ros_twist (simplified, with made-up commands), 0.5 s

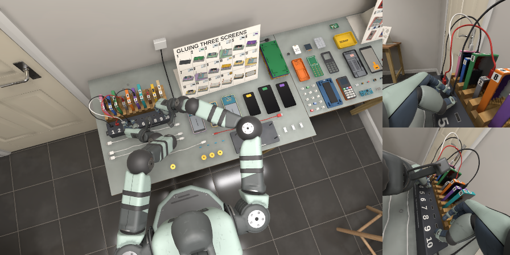R 586 -7 122, -11 13 -99, 77 64 0, 13, tips 13 21 104, 13 58 105, 5 36 62, -8 34 55. L 601 153 82, 82 5 -57, 6 -100 -1, 2, tips 15 -30 103, 13 -51 106, 6 -38 52, -9 -36 47. Base. Camera 193 -9 1253, 25 -10 -96, -28 -96 2

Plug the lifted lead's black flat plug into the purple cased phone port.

right_twist: {linear: {x: 0.000, y: 0.000, z: 0.000}, angular: {x: 0.00, y: 0.00, z: 0.00}}
right_gripper: {position: 0.012}
right_thumb: {thumb_x: 0.000, thumb_y: 0.000, thumb_z: 0.000}
right_index: {index_x: 0.000, index_y: 0.000, index_z: 0.000}
right_middle: {middle_x: 0.000, middle_y: 0.000, middle_z: 0.000}
right_ring: {ring_x: 0.000, ring_y: 0.000, ring_z: 0.000}
left_twist: {linear: {x: 0.000, y: 0.000, z: -0.002}, angular: {x: 0.00, y: 0.00, z: 0.00}}
left_gripper: {position: 0.000}
left_thumb: {thumb_x: -0.002, thumb_y: 0.000, thumb_z: 0.002}
left_index: {index_x: 0.000, index_y: 0.000, index_z: 0.000}
left_middle: {middle_x: 0.000, middle_y: 0.000, middle_z: 0.000}
left_ring: {ring_x: 0.000, ring_y: 0.000, ring_z: 0.000}
cmd_vel: {linear: {x: 0.000, y: 0.000}, angular: {z: 0.000}}
